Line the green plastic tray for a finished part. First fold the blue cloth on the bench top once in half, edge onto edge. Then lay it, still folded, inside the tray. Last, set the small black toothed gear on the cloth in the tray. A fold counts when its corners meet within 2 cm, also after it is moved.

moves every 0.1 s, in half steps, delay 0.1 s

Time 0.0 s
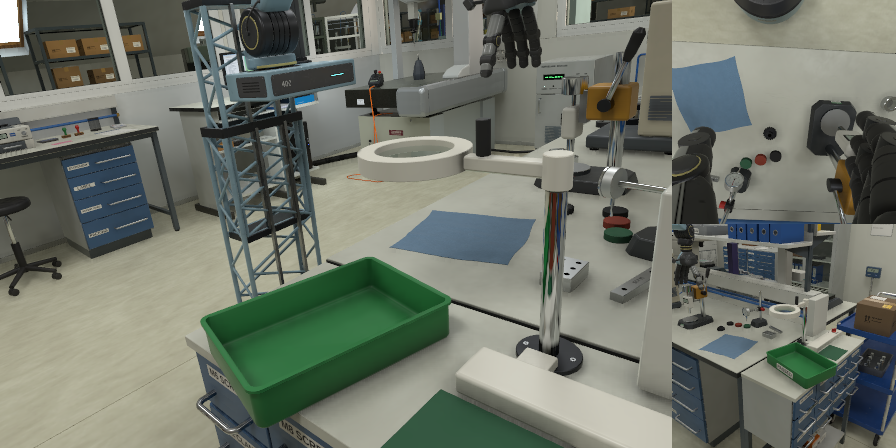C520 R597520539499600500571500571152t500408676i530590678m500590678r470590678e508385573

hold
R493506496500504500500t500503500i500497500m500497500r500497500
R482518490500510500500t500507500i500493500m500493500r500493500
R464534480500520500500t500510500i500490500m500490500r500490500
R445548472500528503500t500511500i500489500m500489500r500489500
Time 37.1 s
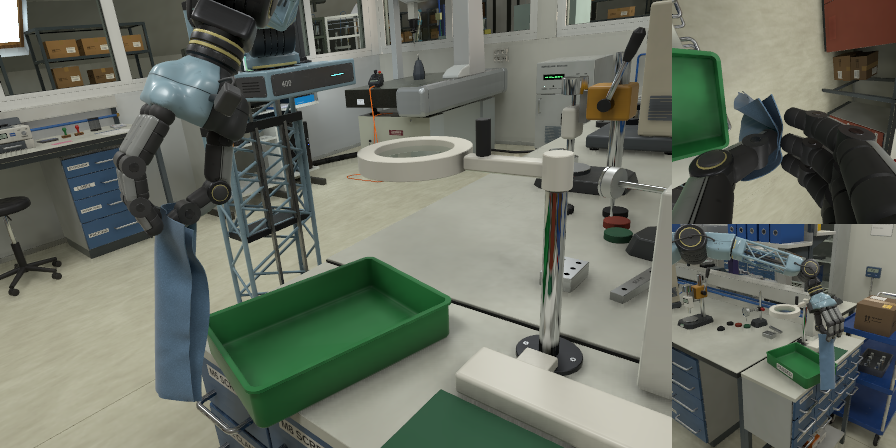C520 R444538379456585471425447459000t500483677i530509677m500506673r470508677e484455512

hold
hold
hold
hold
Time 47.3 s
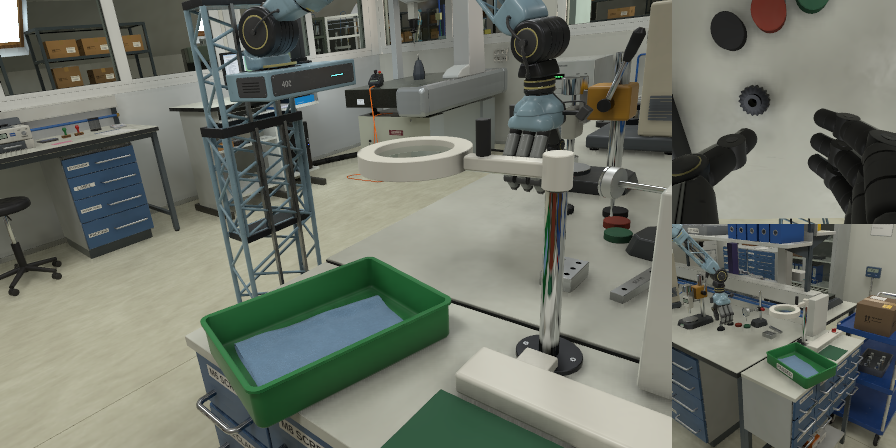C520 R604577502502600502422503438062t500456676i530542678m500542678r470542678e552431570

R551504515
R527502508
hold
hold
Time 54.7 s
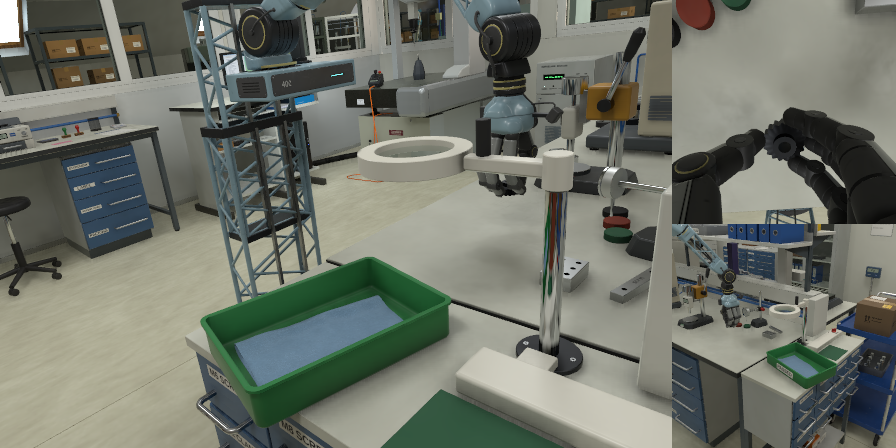C520 R578574486501600500419501441043t500467675i530507677m500533678r470516677e542425561

R384496478500504503500
R386496480500504500500
R384496478500506500500
R384496478501506501500
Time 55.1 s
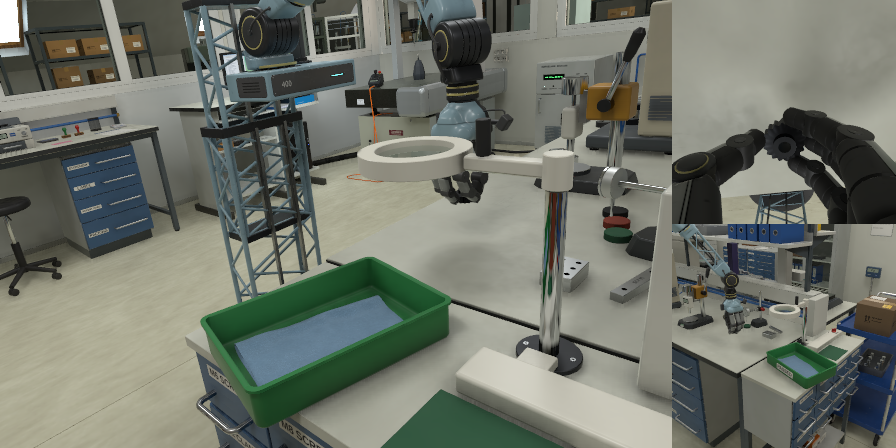C520 R554574481501600500417501444043t500467675i530507677m500533678r470516677e531419555

R386496480501504501500
R386496480501504501500
R384494478499506501500
R386496480
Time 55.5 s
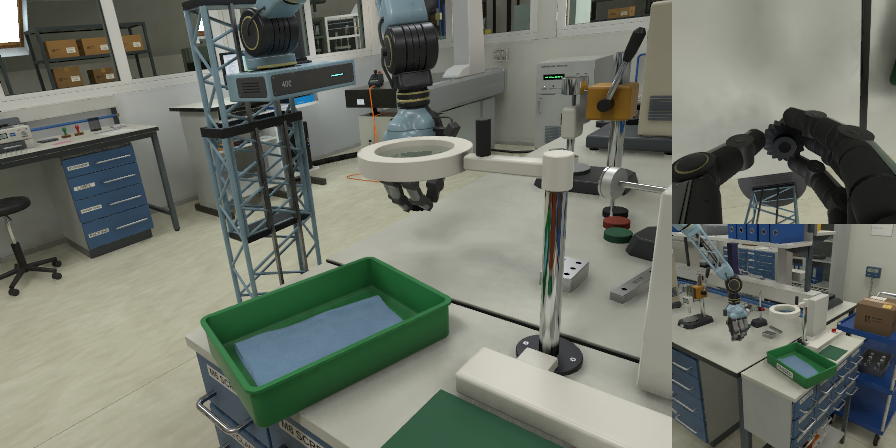C520 R530573476500600500415500447043t500467675i530507677m500533678r470516677e519414548

R386498480501504501500
R387496478501506501500
R386496480
R386494480500504500500
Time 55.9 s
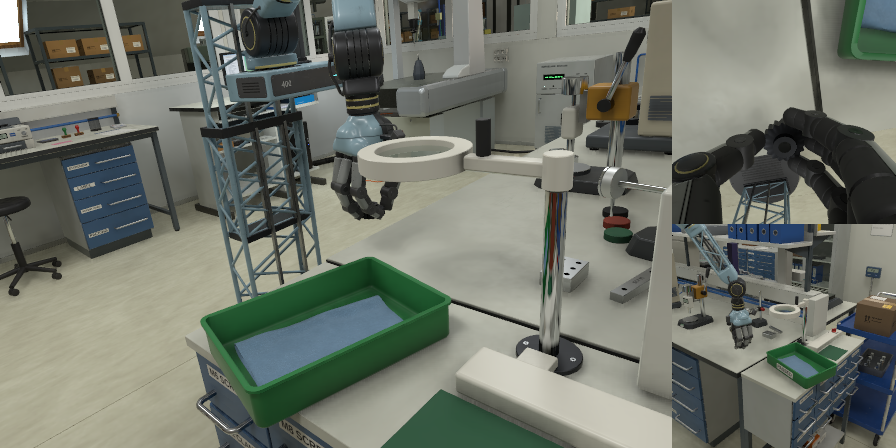C520 R506573472500600500413500450043t500467675i530507677m500533678r470516677e507411542

R384496478500506500500
R384496478500506500500
R387498481500504500500i500493498m500483496
R387496481499504501500
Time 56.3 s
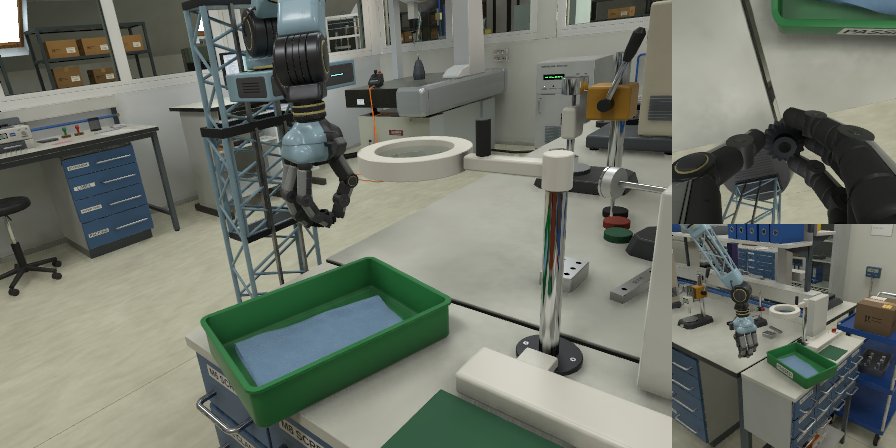C520 R482572467500600500412500453043t500467675i530507677m500533678r470516677e493410536

R386496480499506501500
R387496475500506500500
R393496467500506500500
R422498439501506501500
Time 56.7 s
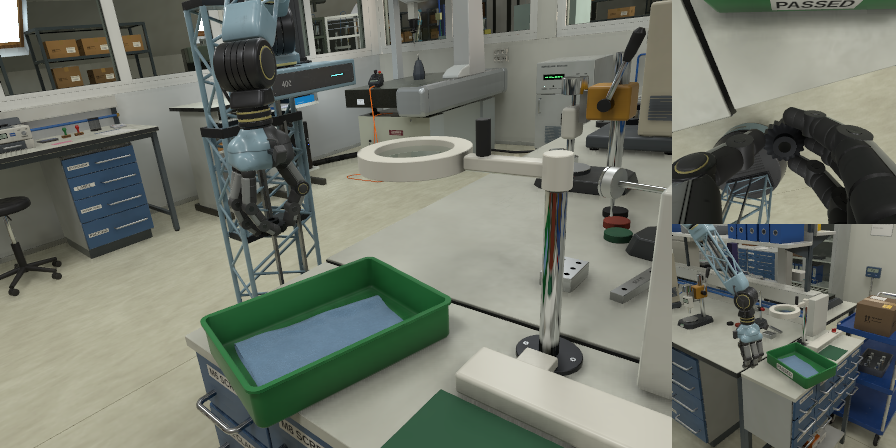C520 R459572462501600500410500456043t500467675i530507677m500533678r470516677e479411531

R461498413499506501500
R509500400499506501500
R543502400499506501500
R563502403500506500500
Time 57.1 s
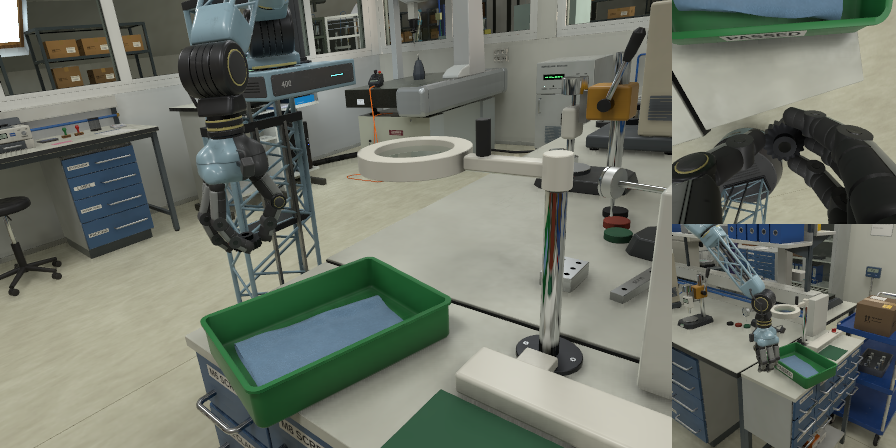C520 R453572444500600500408500460043t500467675i530507677m500533678r470516677e474420524

R565502404
R564502402497504500500
R565502404497506500500
R564502408
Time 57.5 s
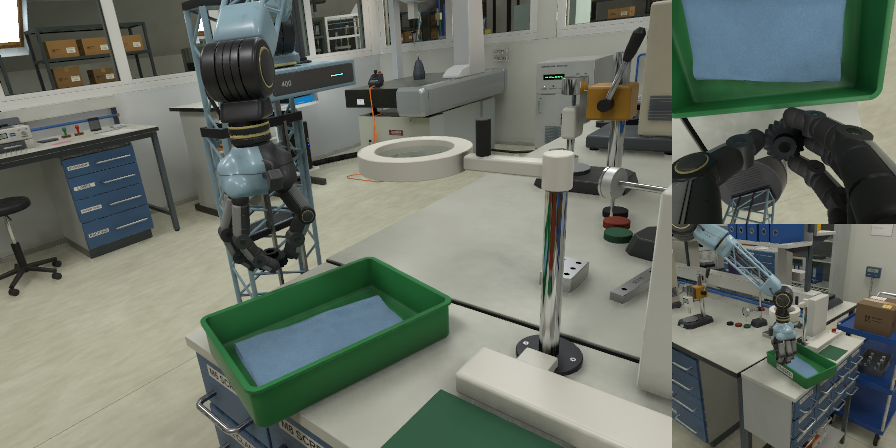C520 R467573424500600501407500464043t500467675i530507677m500533678r470516677e481435518

R560502412497504500500
R551508420497504500500
R545516431497504500500
R536524445499504499500
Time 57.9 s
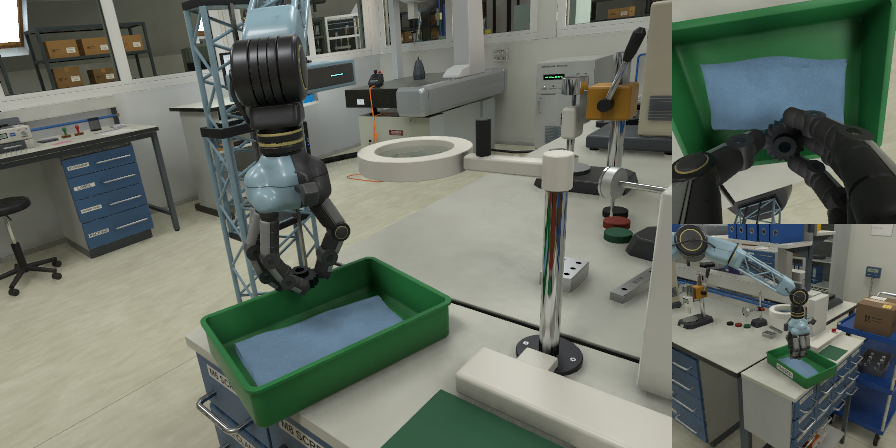C520 R479574406499600500406500466043t500467675i530507677m500533678r470516677e483454512

R522534465499502499500
R507536485
R500522497
hold
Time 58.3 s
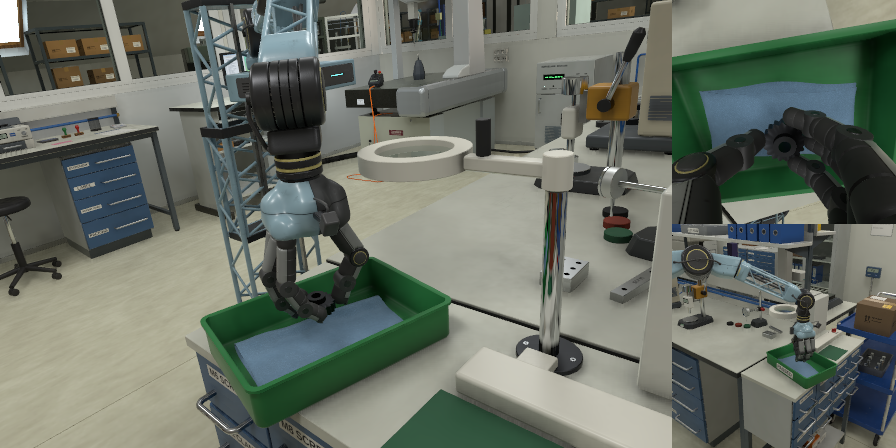C520 R483582400500600500405500468043t500467675i530507677m500533678r470516677e481472508

hold
R501498501
hold
hold
Rt500522493i500493496m500482495r500488496
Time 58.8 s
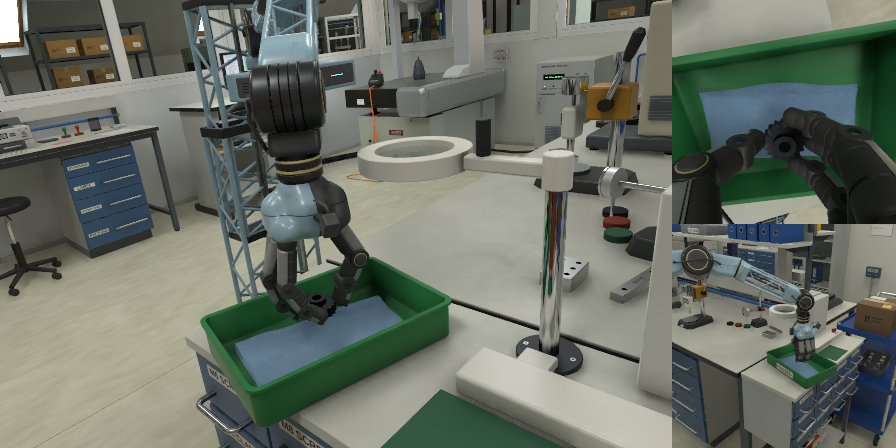C520 R483582400500600500405500468043t500467675i530507677m500533678r470516677e481471508

hold
hold
R501510501
R501524501
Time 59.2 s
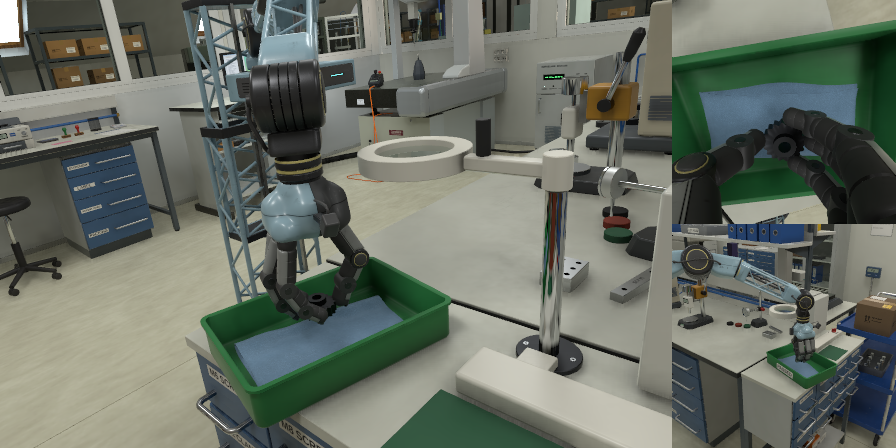C520 R483582400500600500405500468043t500467675i530507677m500533678r470516678e481471508

R500538500
R500540500
R500534500
R501526501
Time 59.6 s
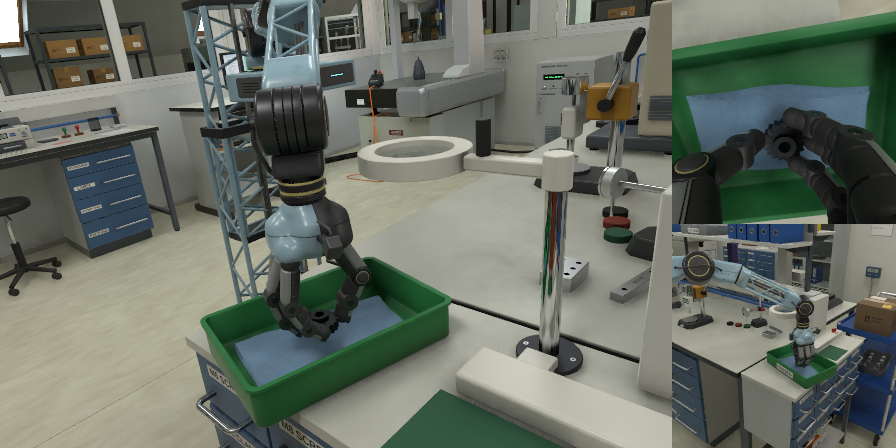C520 R483590400500600500405500468043t500467675i530507677m500533678r470516678e481477508

R500520500
R500518500
R500510500
hold
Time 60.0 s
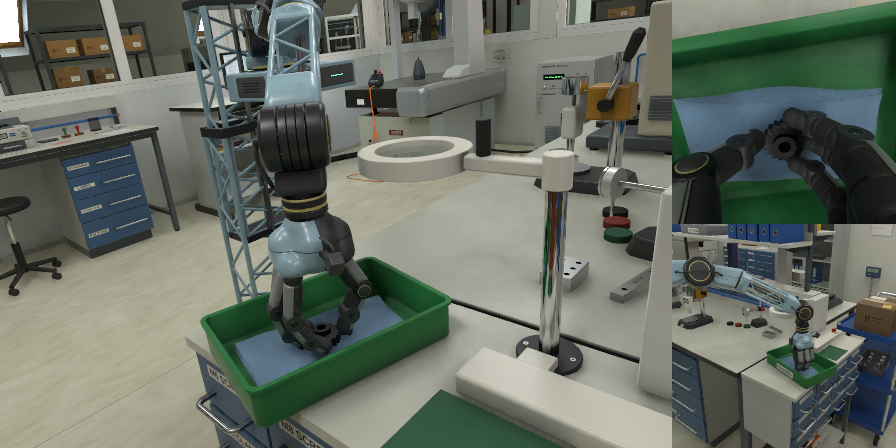C520 R483594400500600500405500468043t500467675i530507677m500533678r470516678e480482507

Rt500523492i500491496m500485496
hold
R500500500t500523493i500492497m500485497
R500498500t500515496i500502500m500491498r500497498
R499494501t500501499i500517501m500501499r500512500
R500484500t500491501i500525502m500508500r500517501
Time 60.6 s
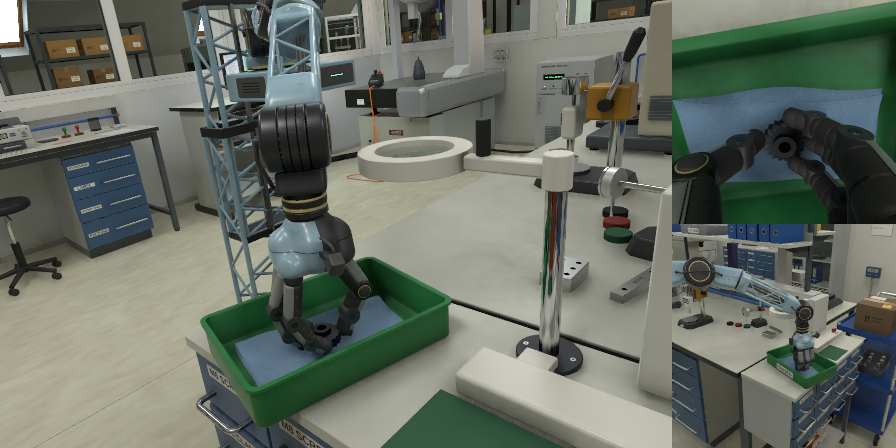C520 R483594400500600500405500468043t500467675i530507677m500533678r470516678e480482507

R500470500t500488500i500533501m500507499r500525500
R500452500t500487501m500507500r500520500
R500442503t500493500i500514500m500503500r500512500
R499436501t500498500i500505500r500504500
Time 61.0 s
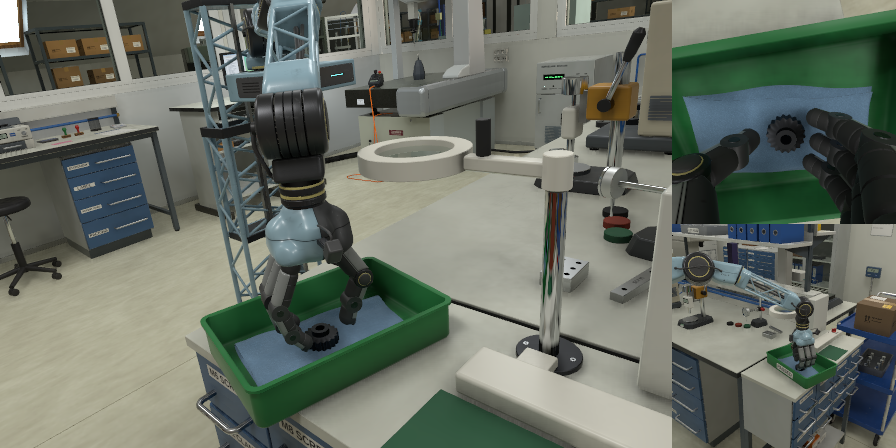C520 R483589400500600500405500468060t500458676i530537678m500541678r470539678e481477508

R496436504
R489438505r500499500
R480436511
R464434521
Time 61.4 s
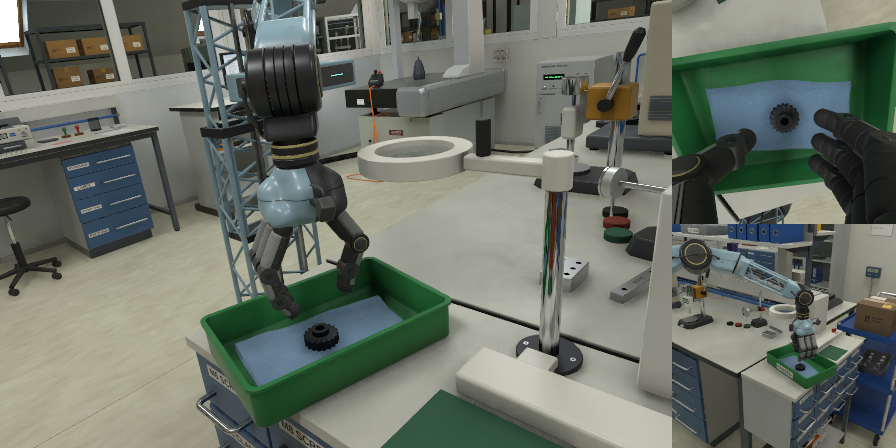C520 R482575400500600499405500468064t500456676i530542678m500543678r470543678e482465509

R451432530
R441434534
R444440534
R456454526
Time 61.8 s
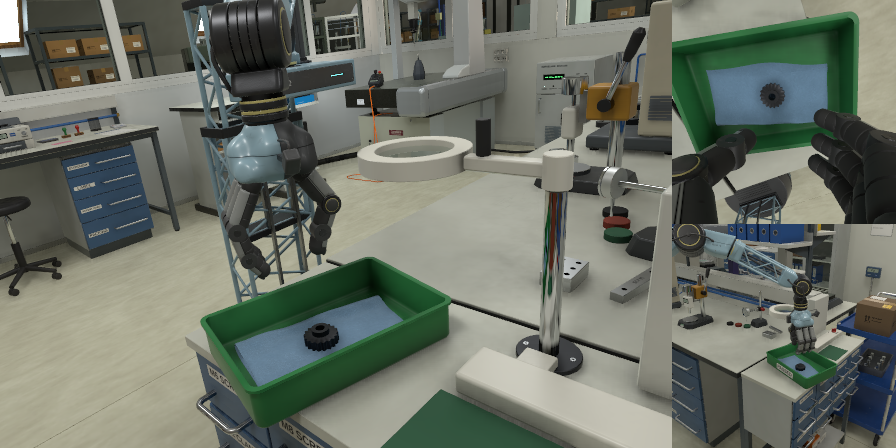C520 R473562406500600499405500468063t500456676i530542678m500542678r470542678e480447513

R471468519
R486486511
hold
R500500500
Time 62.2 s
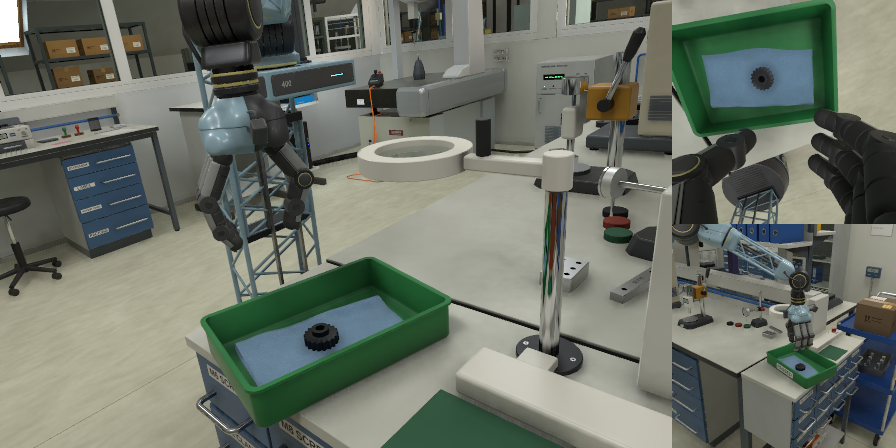C520 R466554410500600499405500468063t500456676i530542678m500542678r470542678e478438516

hold
hold
hold
hold
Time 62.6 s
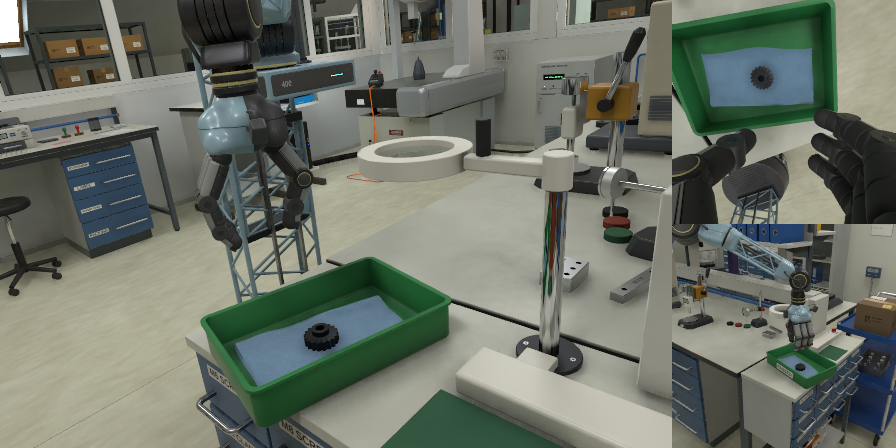C520 R466554410500600500405500468063t500456676i530542678m500542678r470542678e478438515

hold
hold
hold
R500500500
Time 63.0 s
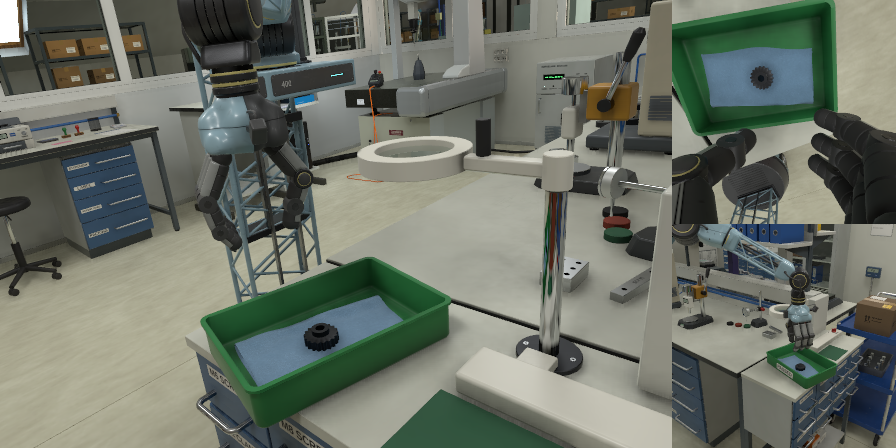C520 R466554410500600500405500468063t500456676i530542678m500542678r470542678e478439515

hold
hold
hold
hold
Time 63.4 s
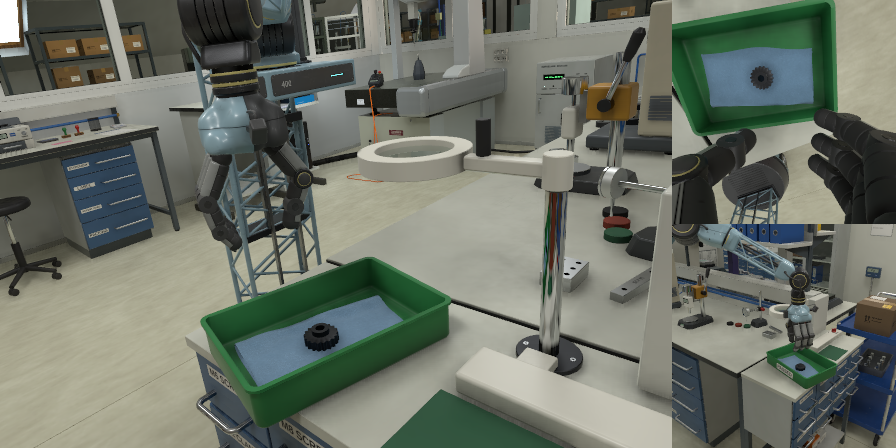C520 R466554410500600500405500468063t500456676i530542678m500542678r470542678e478439515

done
